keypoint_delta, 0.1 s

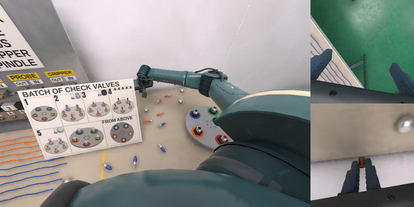R -88 474 602, -18 86 47, -93 0 -36, 12. L -467 271 -149, 0 100 0, -51 0 -86, 110. Base. Head -34 45. Camera 536, 0 70 71, 100 0 0

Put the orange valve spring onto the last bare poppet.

R530493500496501499504501502 B500500500
